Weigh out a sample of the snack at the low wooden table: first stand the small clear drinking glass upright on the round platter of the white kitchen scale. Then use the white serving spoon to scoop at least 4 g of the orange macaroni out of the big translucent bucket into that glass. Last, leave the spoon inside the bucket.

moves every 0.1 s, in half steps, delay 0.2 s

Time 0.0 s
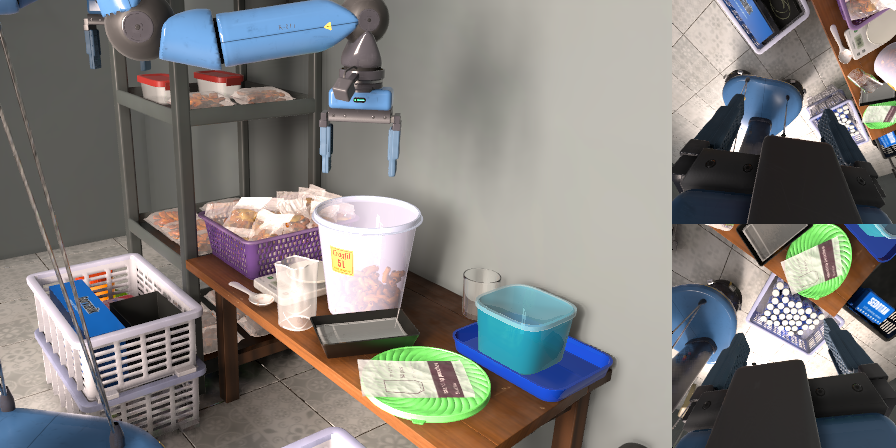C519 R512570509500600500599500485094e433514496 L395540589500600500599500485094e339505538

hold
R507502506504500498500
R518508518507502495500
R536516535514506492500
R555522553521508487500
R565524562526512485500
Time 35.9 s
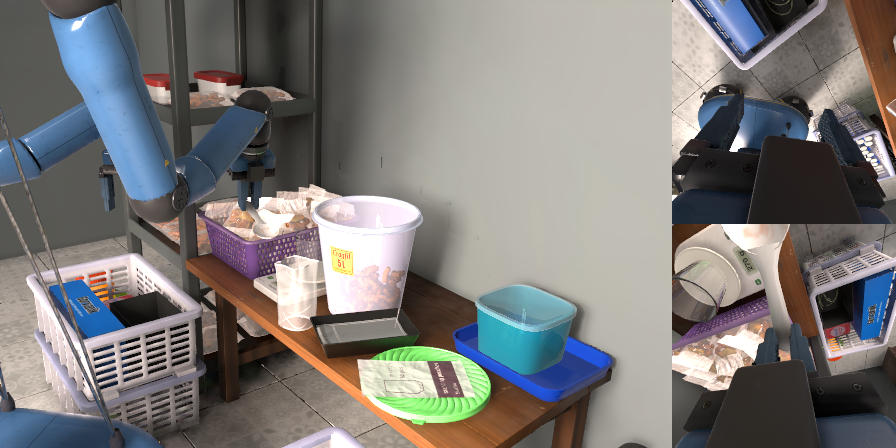C519 R456613603489596524409500459018e428584522 L396614589500600500599500485094e339579538

R567418505524504512500
R572426502526502511500
R577436503531500511500
R579448502531498513500
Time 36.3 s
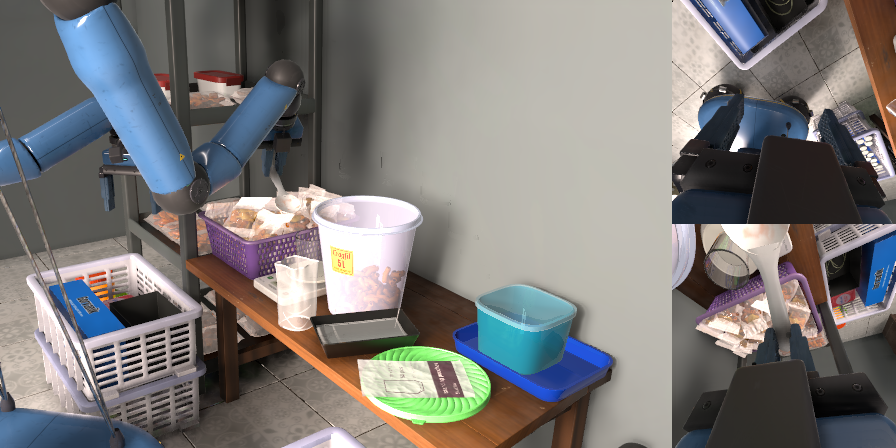C519 R470594605483589542407500462018e437581524 L396614589500600500599500485094e339579538

R580458499532496515500
R577466498534496514500
R575474499534496514500
R571480499532496515500
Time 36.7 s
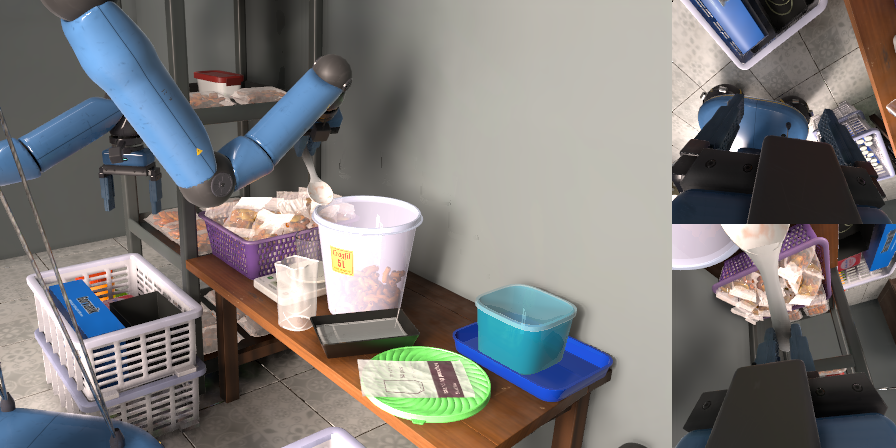C519 R488583605473574561408500460018e448577523 L396614589500600500599500485094e339579538

R570486497532496515500
R563496495529496512500
R552512495524496512500
R532542493516498508500
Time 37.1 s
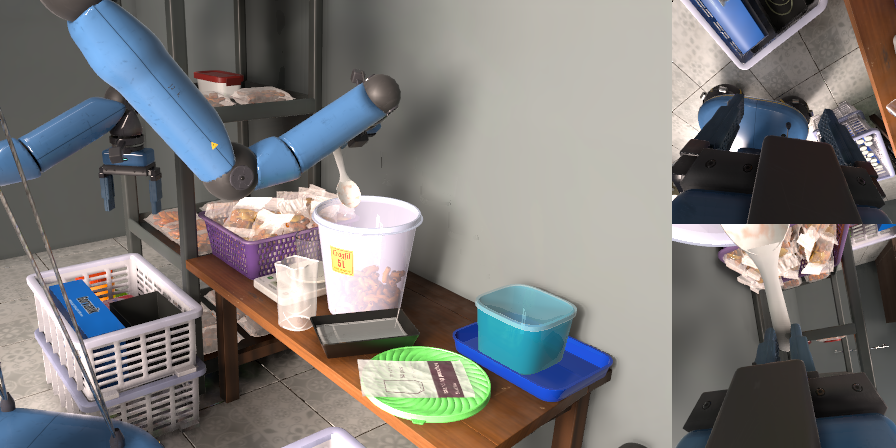C519 R504579604463553576410500457018e459573520 L396614589500600500599500485094e339579538

R516568491508500503500
R505582491504500500500
R503584492503500501500
R503578492
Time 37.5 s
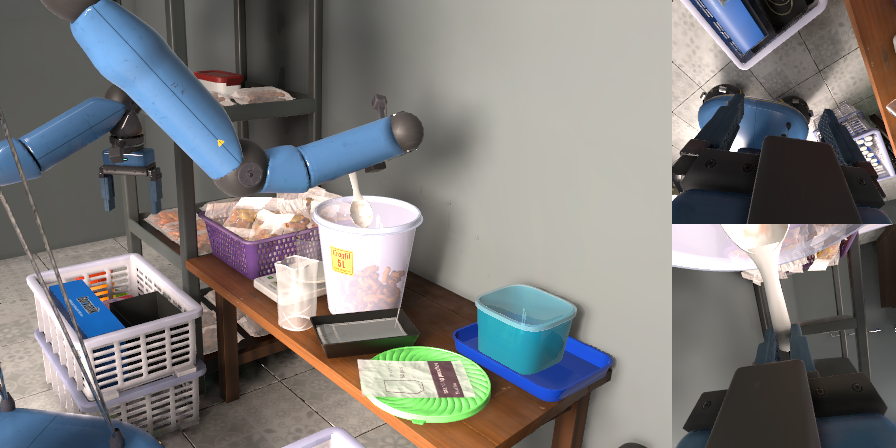C519 R510590603459542581411500455018e463571518 L396614589500600500599500485094e339579538

R504568494
R502562495
R502558495497500497500
R502554495
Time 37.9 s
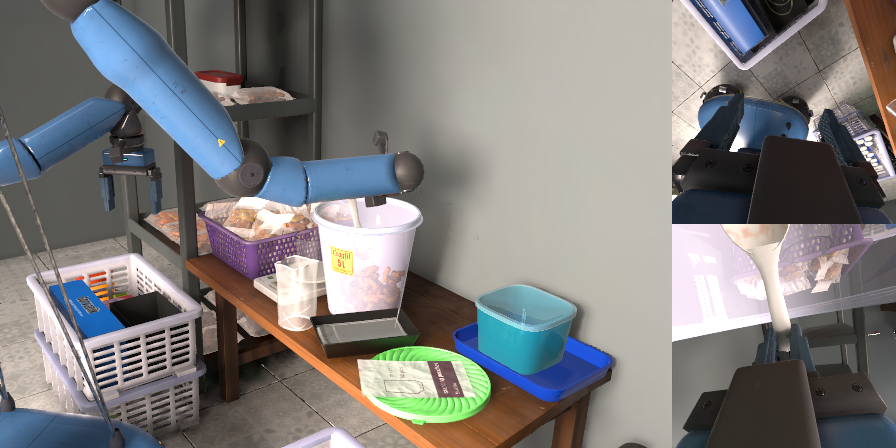C519 R511607601459541581411500455018e464571518 L396614589500600500599500485094e339579538

R502550495494500496500
R501546497490500496500
R499542498487500495500
R502538499486502493500
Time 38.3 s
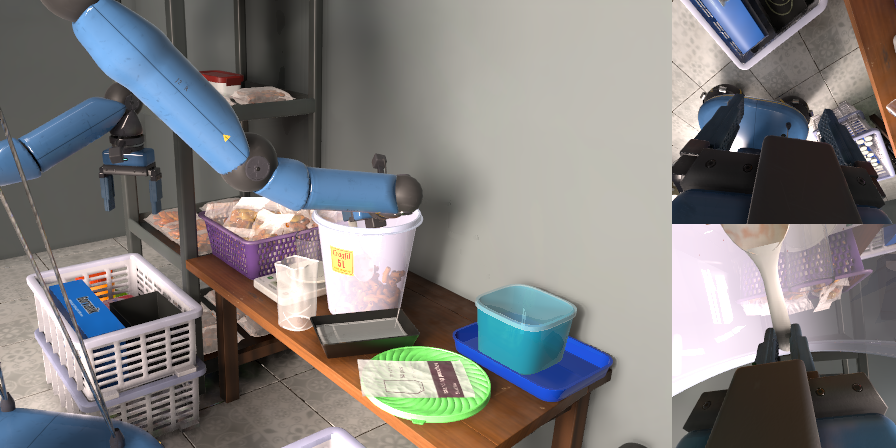C519 R511619600460545580411500455018e466569519 L396614589500600500599500485094e339579538

R502536499485500491500
R501534497485500491500
R500534496484500492500
R500532496486500493500
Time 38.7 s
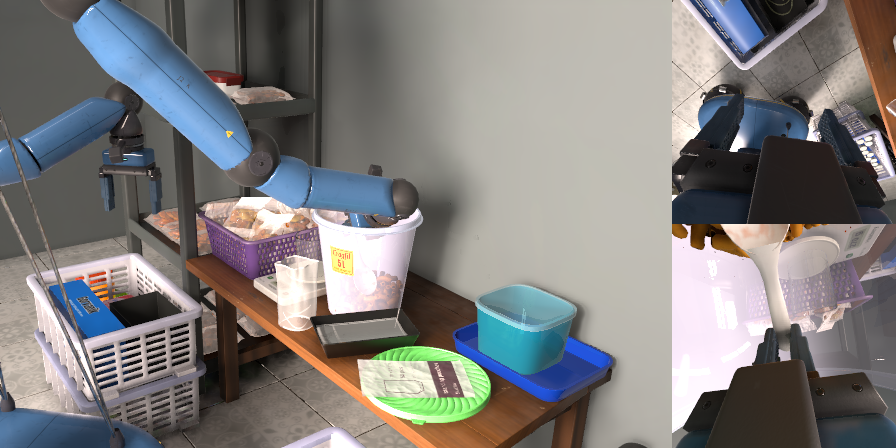C519 R512628600463557574411500455018e467567521 L396614589500600500599500485094e339579538

R503532497486500493500
R504532494486500493500
R503530492486500493500
R503530492486502493500
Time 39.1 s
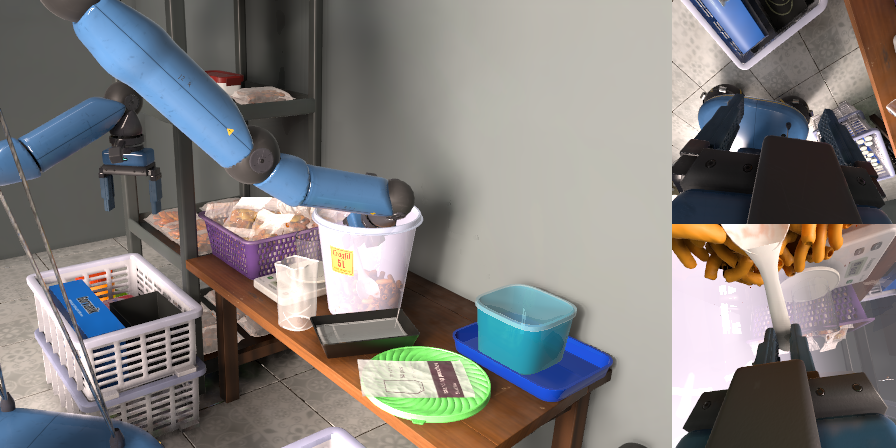C519 R512635599466566567411500455018e467566522 L396614589500600500599500485094e339579538

R503530492484502492500
R503530492478500490500
R503528492473500487500 L500500500
R502516495470500486500
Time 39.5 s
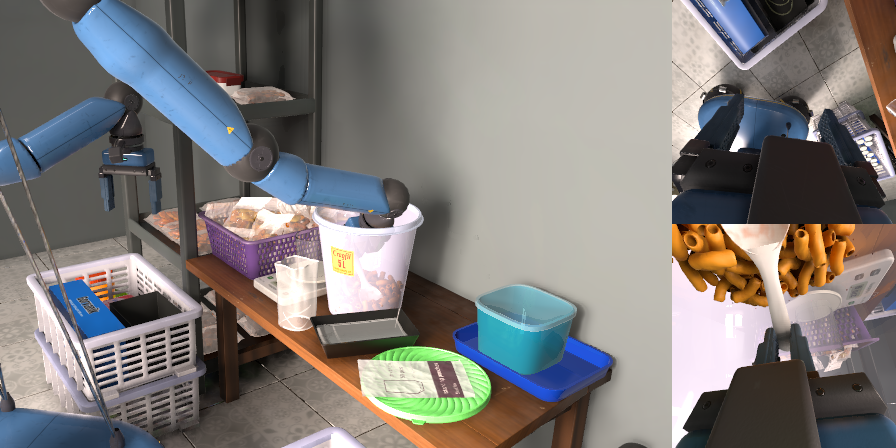C519 R513641598471576559410500456018e466566524 L395614589500600500599500485094e339579538

R499502498470500485500
R499488503472500484500
R499478503472500486500
R500474500470500485500
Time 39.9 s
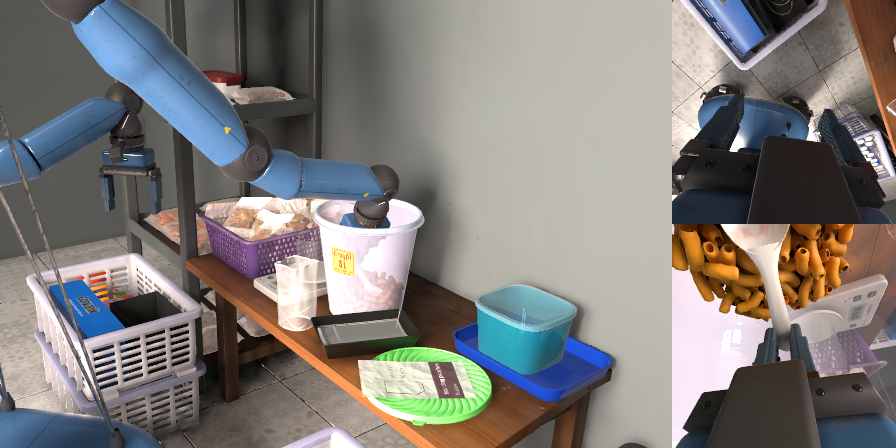C519 R513643597480590540411500455018e463567528 L396614589500600500599500485094e339579538

R500474500467500483500
R501468497467500483500
R503458497467500483500
R503458497473500487500
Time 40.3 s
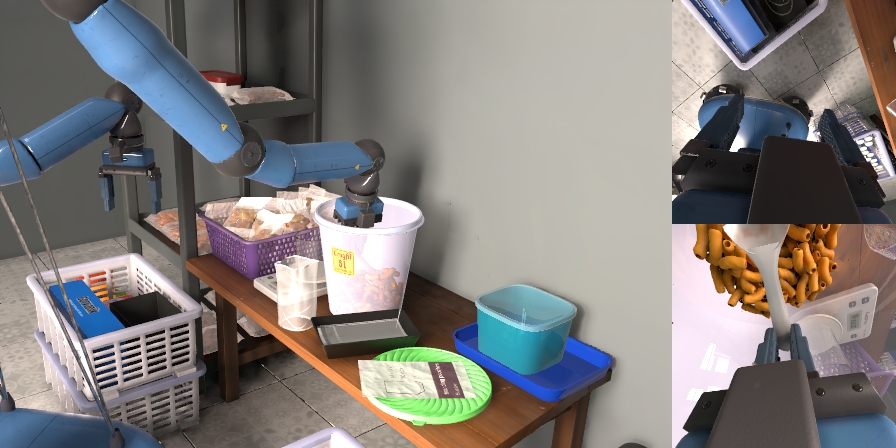C519 R513638597492598517411500455018e460567533 L395614589500600500599500485094e339579538

R501466497482500492500
R499482498491500495500
hold
hold
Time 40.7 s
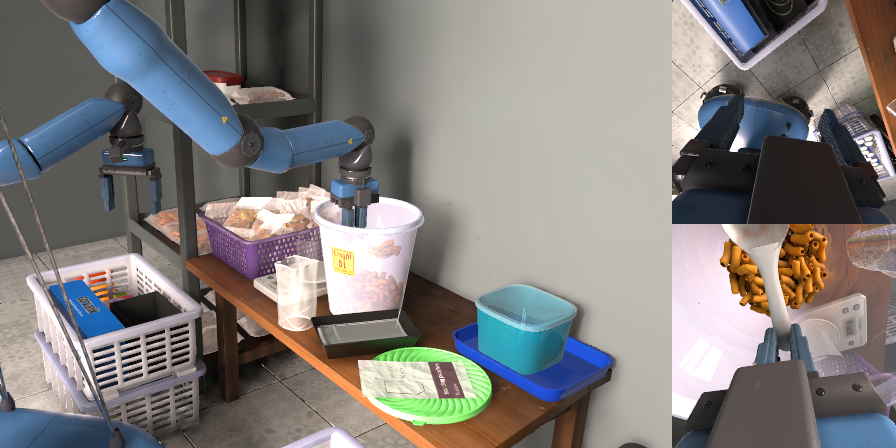C519 R513630596500600500411500455018e458564538 L395614589500600500599500485094e339579538

hold
hold
hold
hold
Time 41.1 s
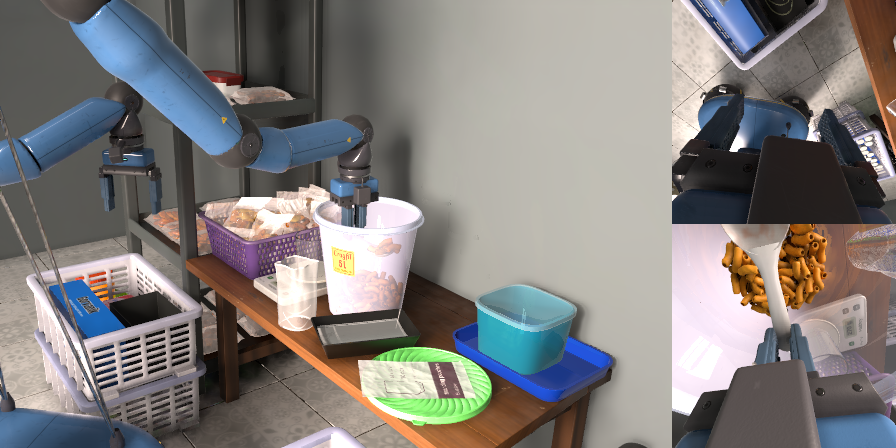C519 R513630596501600500411501455018e458564538 L396614589500600500599500485094e339579538

hold
R500486500
R500470500498500501500
R500448500
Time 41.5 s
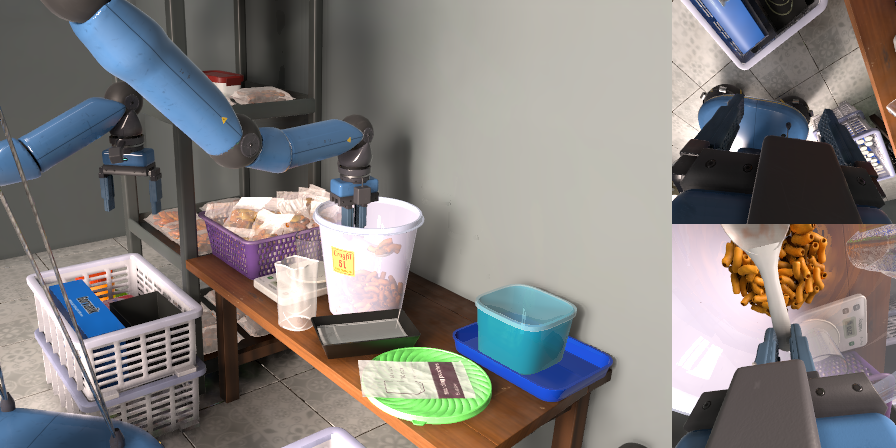C519 R513630596501600500411501455018e458564538 L396614589500600500599500485094e339579538

R500428500497500499500
R496422502497498499500
R490424506497492499500
R476438516498484501500
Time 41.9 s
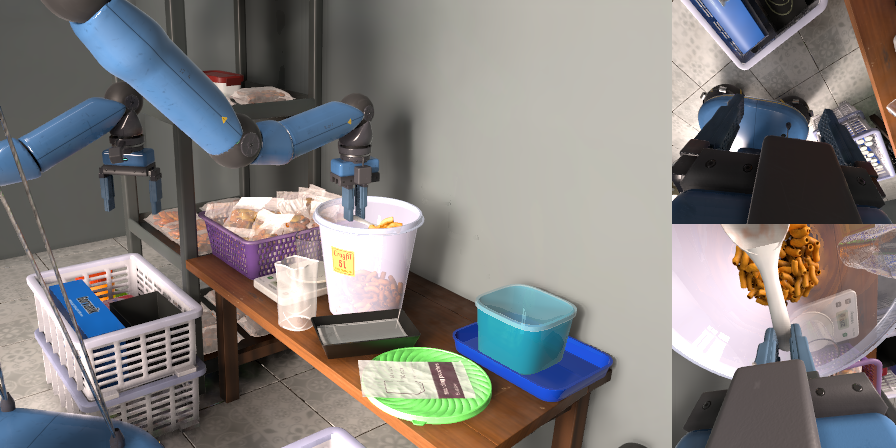C519 R513615596501600499411500455018e458564539 L395614589500600500599500485094e339579538

R461456525498476501500
R446472531500472500500
R435484536500468500500
R429494536500470500500
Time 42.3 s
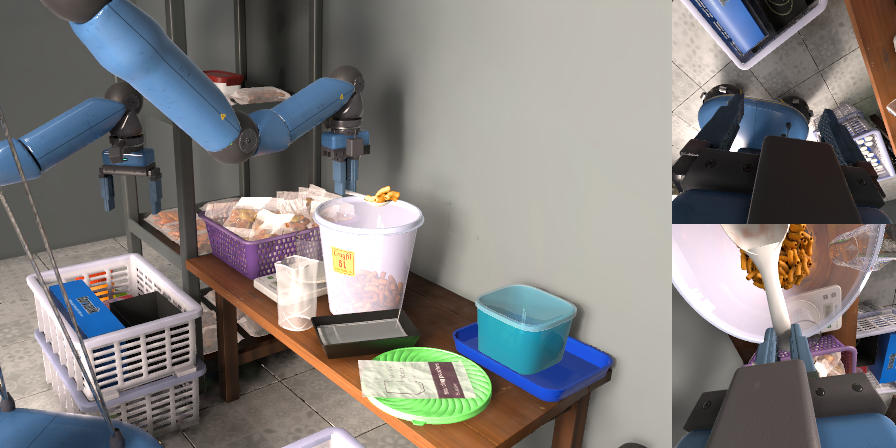C519 R505604601502600498420500440018e454564542 L396614589500600500599500485094e339579538

R424500536500472500500
R420504538501474502500
R421504539501474502500
R422504541501476502500
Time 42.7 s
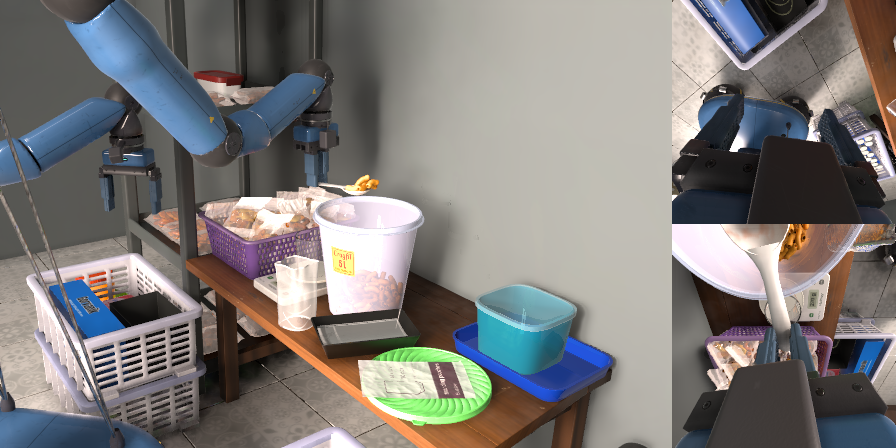C519 R490604609502600499433501426018e448565544 L395614589500600500599500485094e339579538

R423506543502480504500
R428510545502484506500
R433514547505486507500
R445522549508488508500
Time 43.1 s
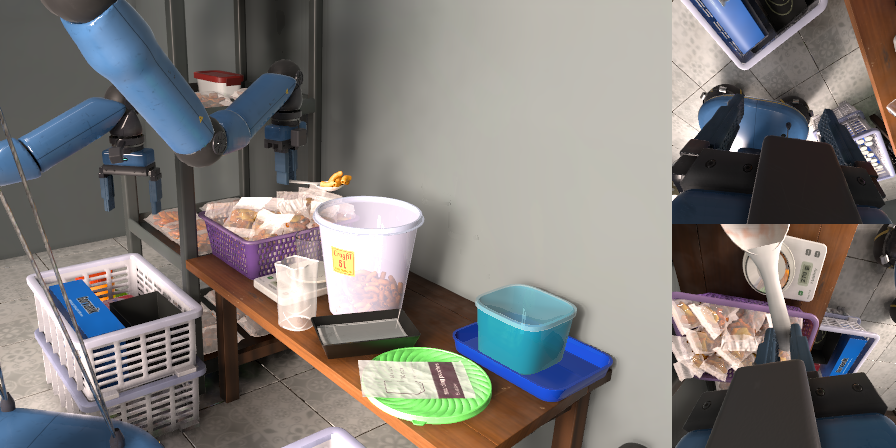C519 R473605618500600500447500415018e441566548 L395614589500600500599500485094e339579538

R458532546508494510500
R475540534514498512500
R491542521520502511500
R502532510527506513500
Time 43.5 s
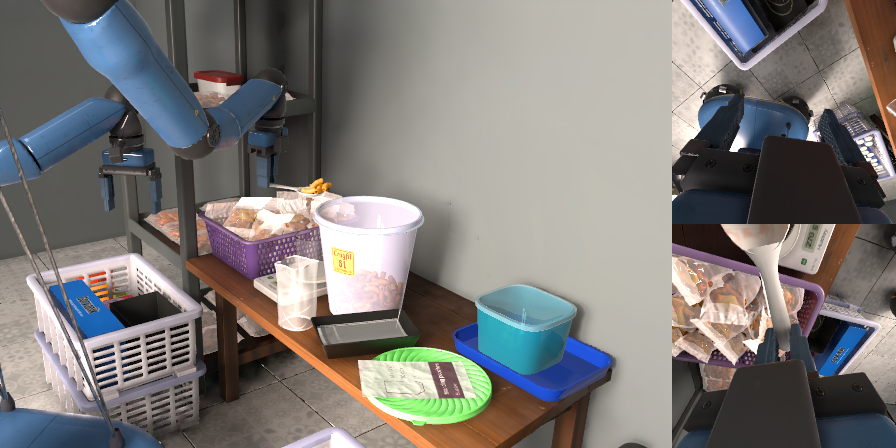C519 R462611629494600505453501412018e437564552 L395614589500600500599500485094e339579538

R506516504531506513500
R509502501531508513500
R509494501531510511500
R509490501531510511500
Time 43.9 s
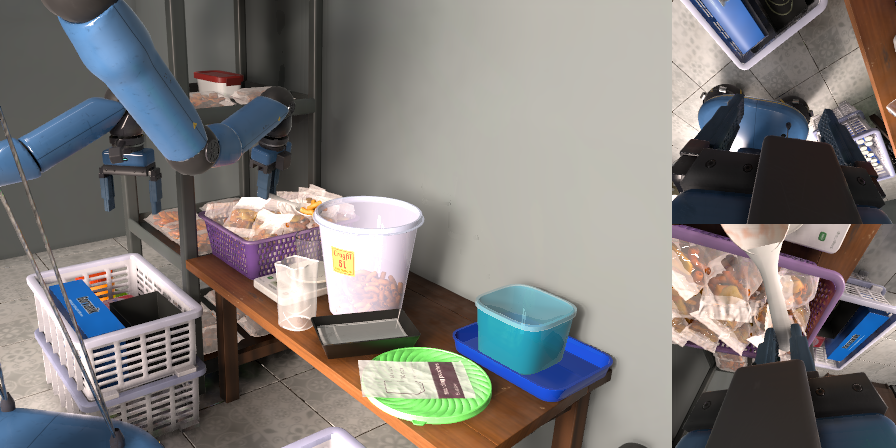C519 R462617631485596525449515415018e438569545 L396614589500600500599500485094e339579538

R509488501530510509500
R509486501529510507500
R510484498527510508500
R510484498527510508500
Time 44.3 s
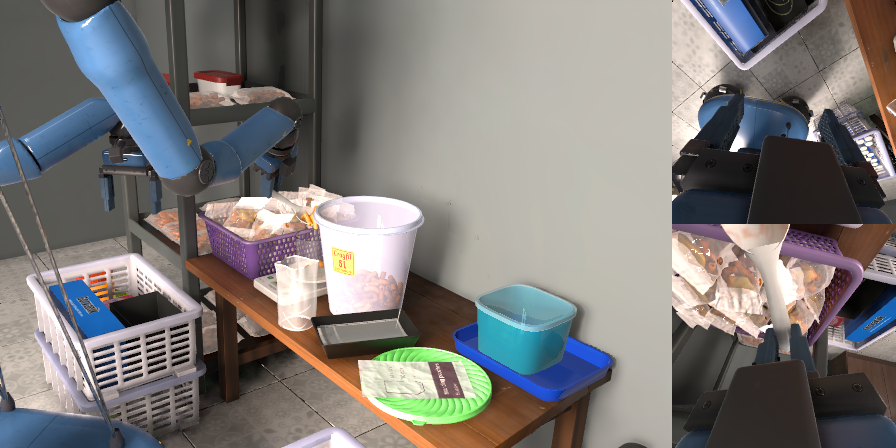C519 R464615631481586548441529425018e437576535 L395614589500600500599500485094e339579538

R510484498527510508500
R510486498527512508500
R509486496528512505500
R510486492528512504500
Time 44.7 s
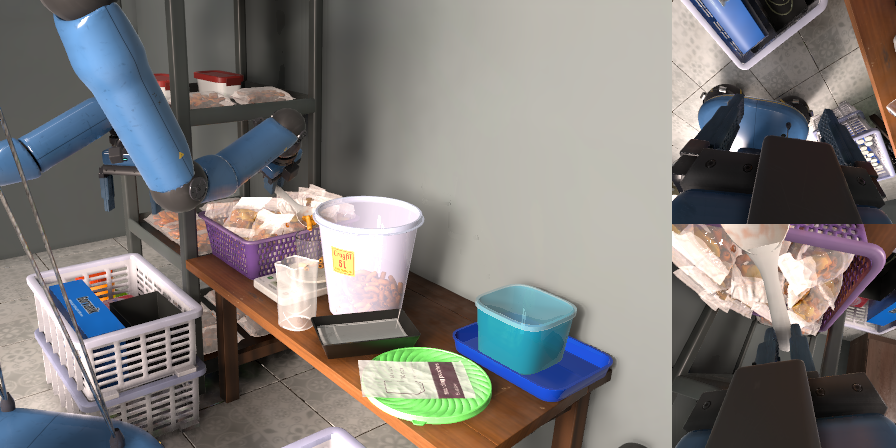C519 R467611631481572566433540437018e435581526 L395614589500600500599500485094e339579538

R510486492528512504500
R510486492528512504500
R509488490528512504500
R506486489529510503500
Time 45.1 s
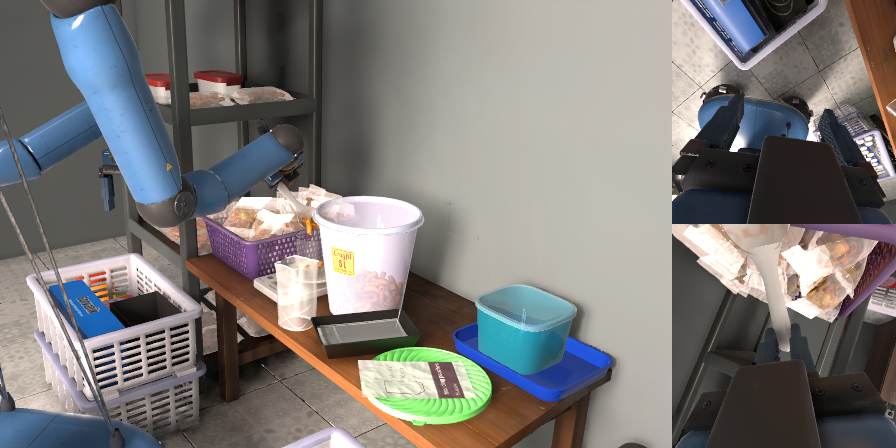C519 R469608629485556582427549453018e432585518 L395614589500600500599500485094e339579538

R506488484529510501500
R506488484527510502500
R505488485525510503500
R504492488520508500500
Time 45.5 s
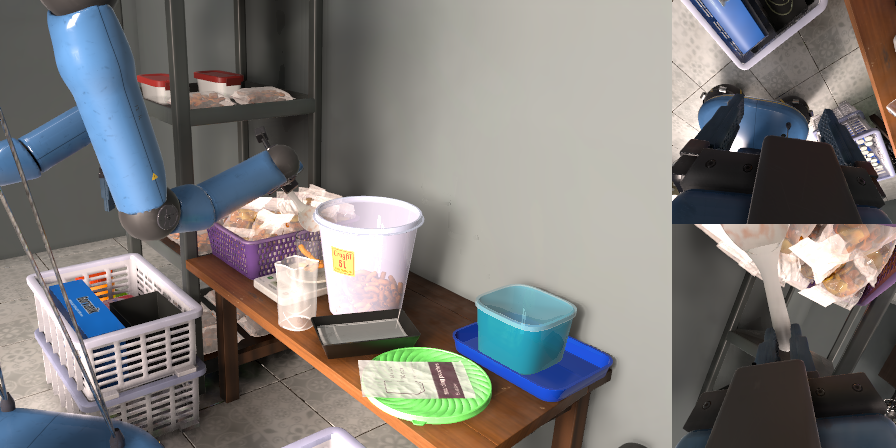C519 R471605626492534594422557473018e426588508 L395614589500600500599500485094e339579538

R503494492513504499500
hold
hold
hold
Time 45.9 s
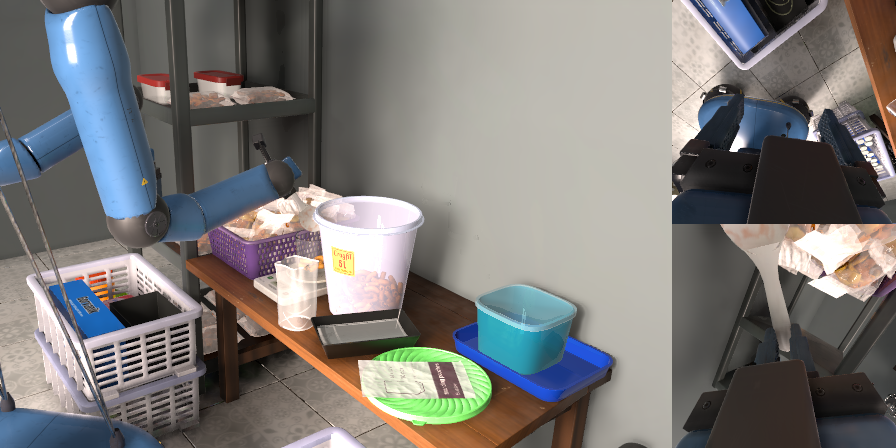C519 R471604624496525597421559482018e424589505 L395614589500600500599500485094e339579538

hold
hold
hold
hold
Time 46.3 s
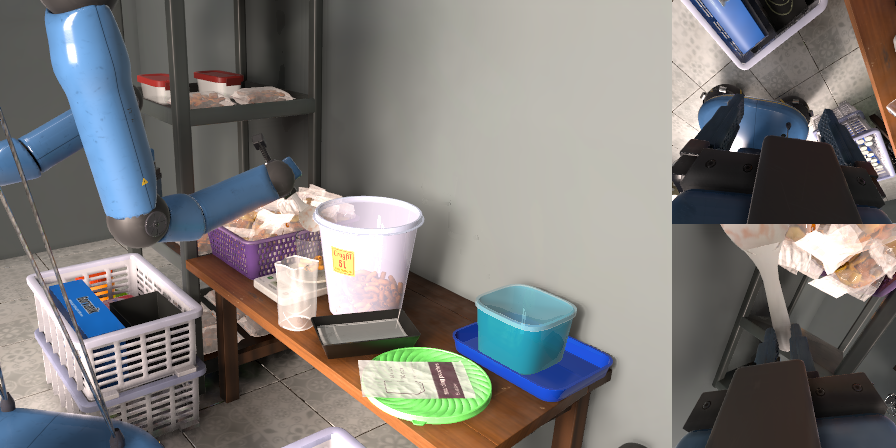C519 R471604624496525597421559481018e424589505 L395614589500600500599500485094e339579538

R499484503498500501500
R500468506494500500500
R503450507489496505500
R506436504484492509500
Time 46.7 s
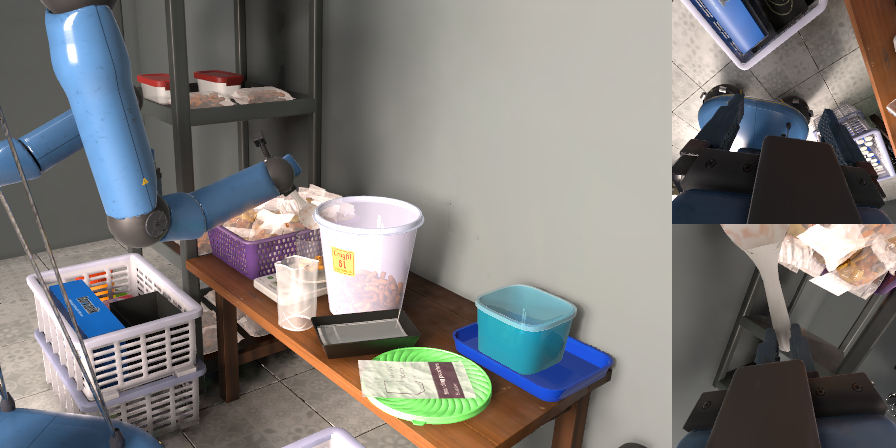C519 R471602625496526596421558481018e424589505 L396614589500600500599500485094e339579538

R512432497481486517500
R518434492481482521500
R520438490481478523500
R521440487482478525500
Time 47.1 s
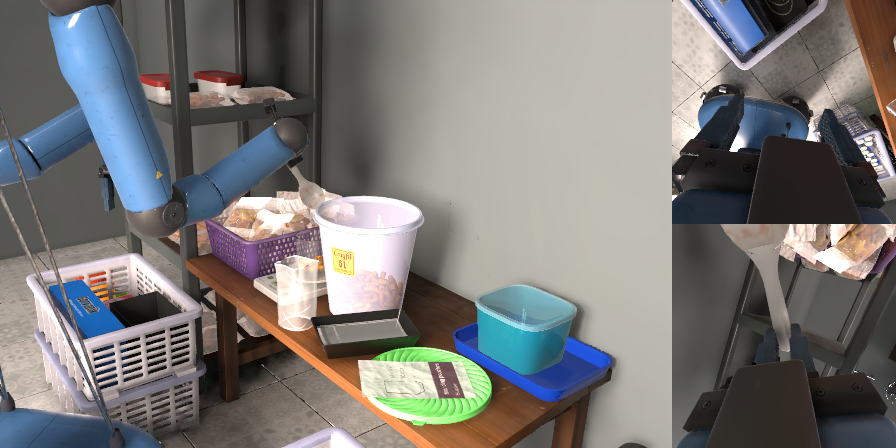C519 R473588625485537592418547468018e429587511 L395614589500600500599500485094e339579538

R525442483482480525500
R535450479482480525500
R549462473480480526500
R560474466480482526500
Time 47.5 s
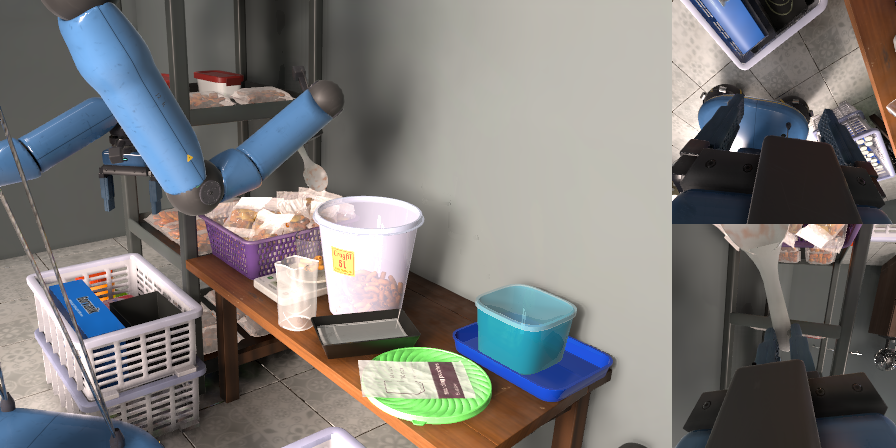C519 R479575622464544582417526450018e443580521 L395614589500600500599500485094e339579538

R565488458485486521500
R567504453488492518500
R567524448494500511500
R564546445497506503500
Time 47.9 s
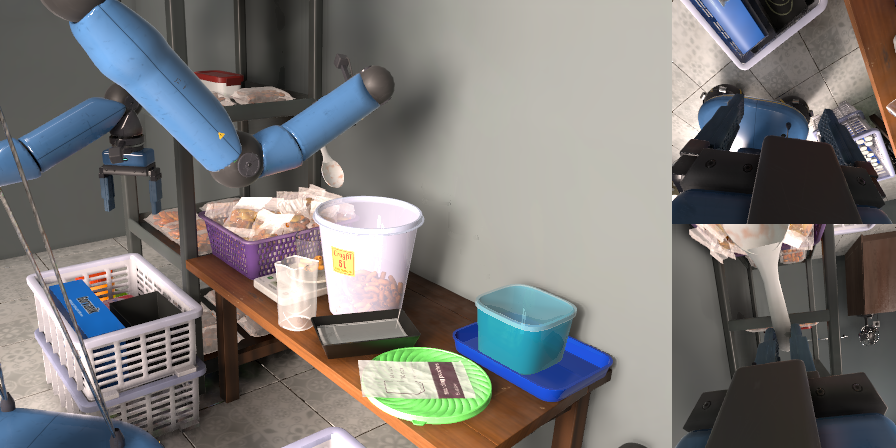C519 R492571613446546571422504438018e460570527 L396614589500600500599500485094e339579538

R553564452
R542576461497504497500
R530584468493502494500
R522588476492500492500
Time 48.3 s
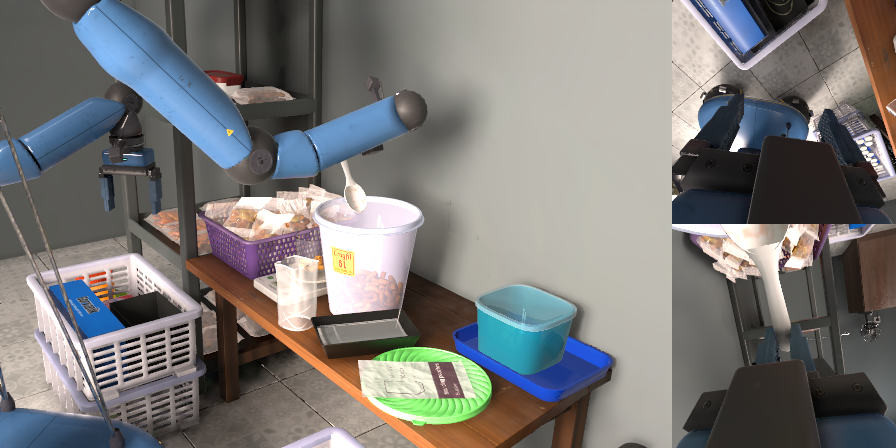C519 R505582602446545571420500440018e467567522 L395614589500600500599500485094e339579538

R516584482490500491500
R509578490488502492500
R505574496487502490500
R503572497487500490500
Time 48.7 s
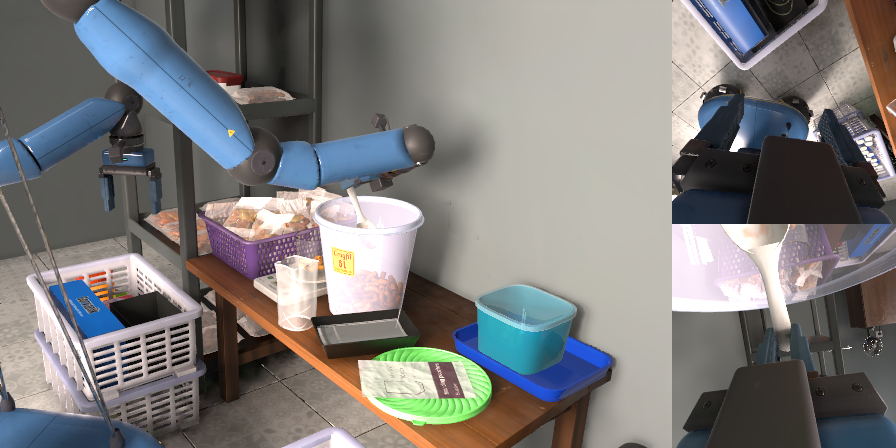C519 R510601597449552568420500440018e468566520 L396614589500600500599500485094e339579538

R503564497487500490500
R503556497490500491500
R503546497491500493500
R501540497492500492500
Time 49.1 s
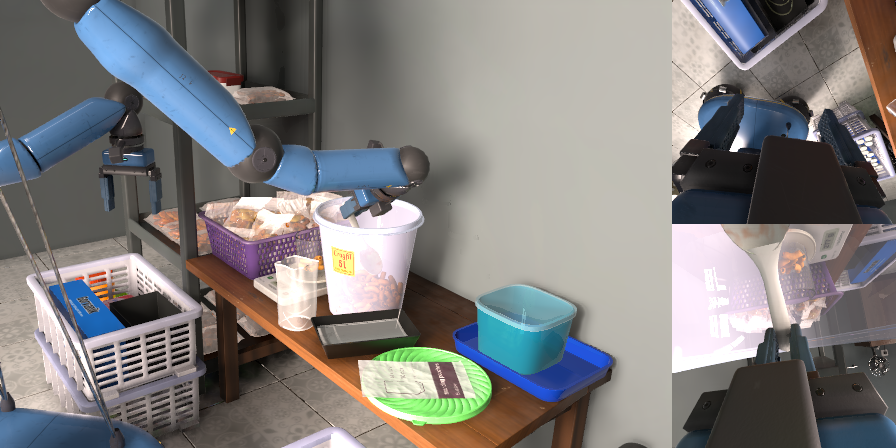C519 R510617596453562563420500440018e468566522 L396614589500600500599500485094e339579538

R501536497493500494500
R501536497493500494500
R502532499493502494500
R502530499494502496500
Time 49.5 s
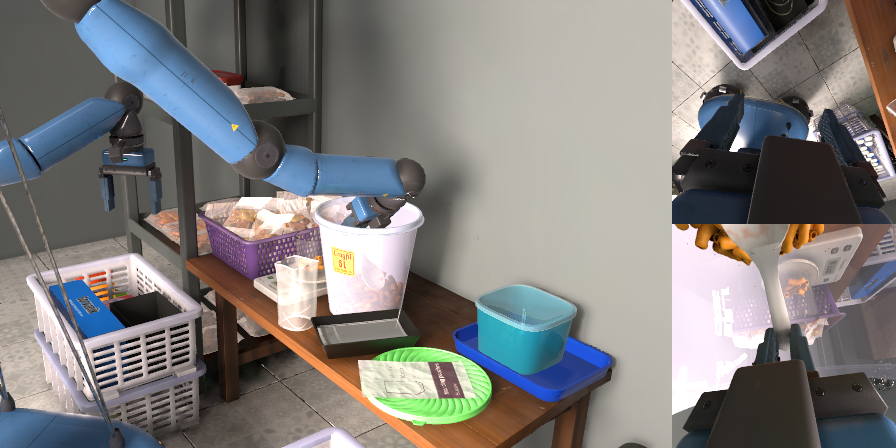C519 R511626596456567560420500440018e469564523 L395614589500600500599500485094e339579538

R502526499494500496500
R500522500494500496500
R500516500
R500510500499500498500
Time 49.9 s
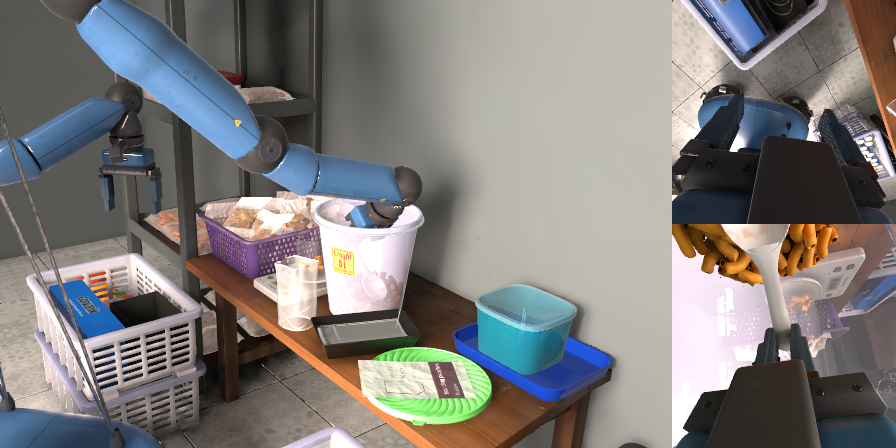C519 R511632596458571556420500440018e470563525 L396614589500600500599500485094e339579538

R500504500
hold
hold
hold
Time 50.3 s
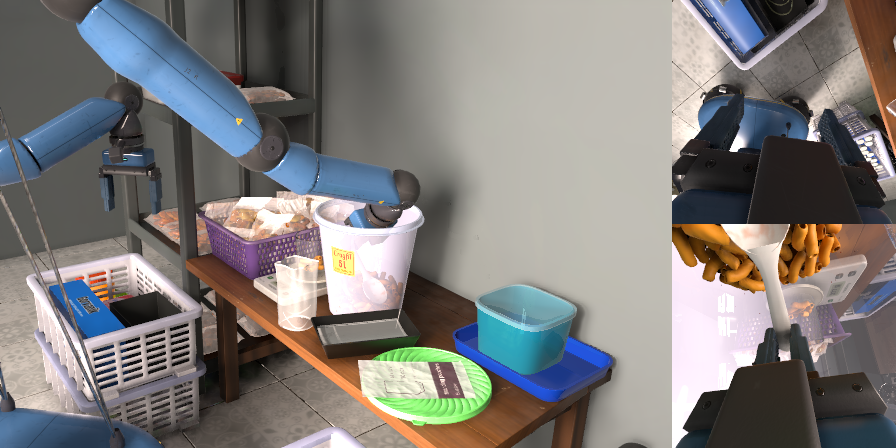C519 R511635596459572556420501441018e471562525 L395614589500600500599500485094e339579538

R500500500500500500518
hold
hold
hold
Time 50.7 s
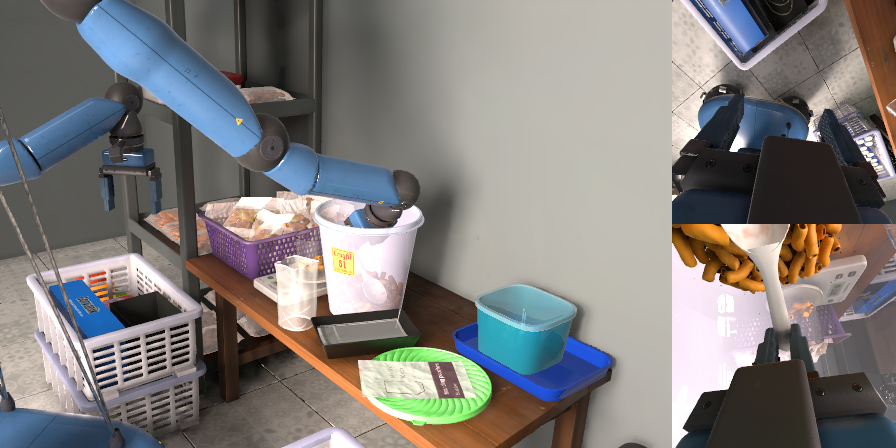C519 R511635596459572556420500441018e471562525 L395614589500600500599500485094e339579538

hold
hold
R500494500
R501484497
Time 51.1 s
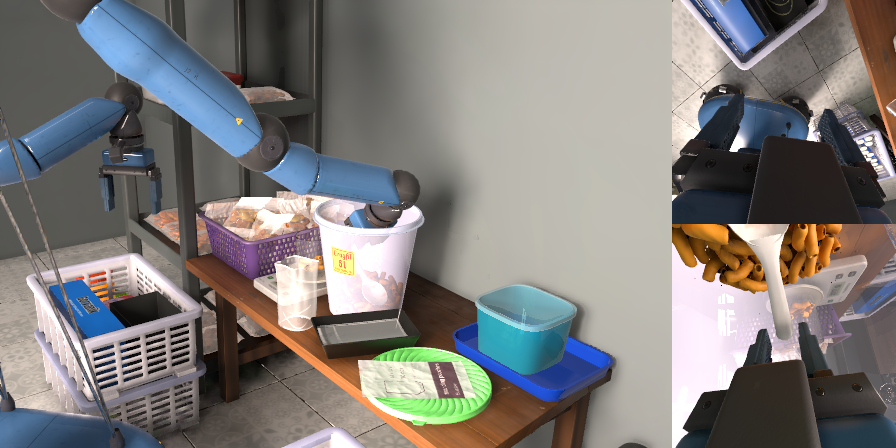C519 R511635596459572556420500441036e471562526 L395614589500600500599500485094e339579538

R503470497
R502454495
R502438495
R504424494
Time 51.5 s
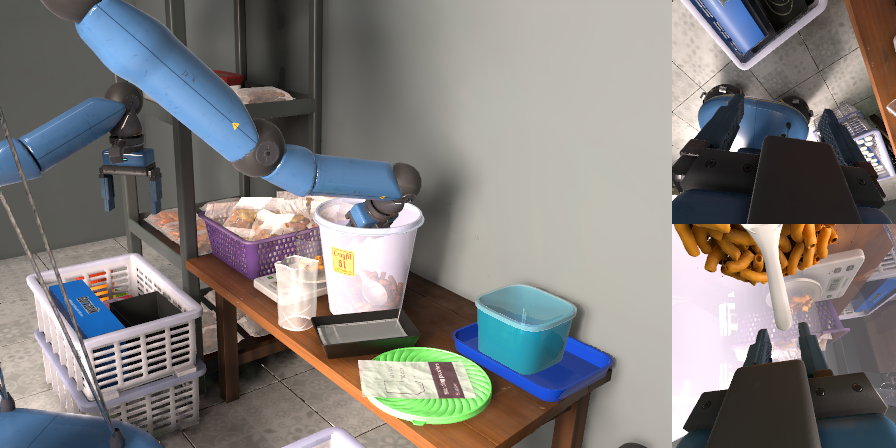C519 R511630595459572556420501441036e469564524 L396614589500600500599500485094e339579538

R505416491
R505412491
R506410493
R506406493
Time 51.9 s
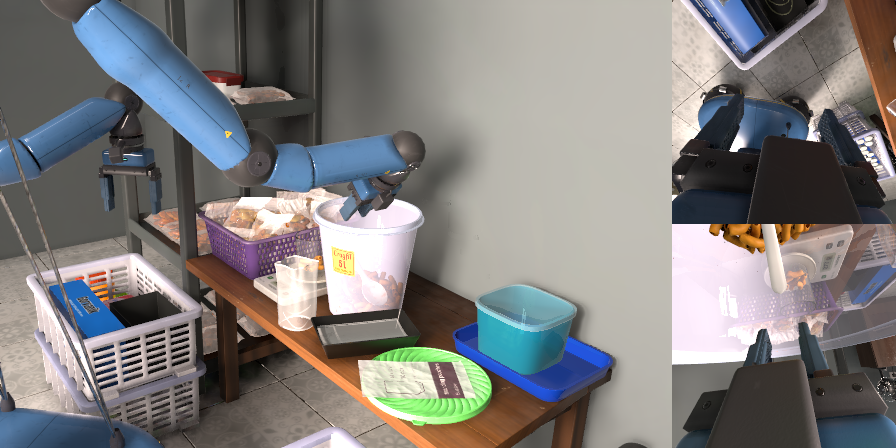C519 R512613593460573556419501441036e466568522 L395614589500600500599500485094e339579538

R505412491
R503432492
R503458497
R502480499
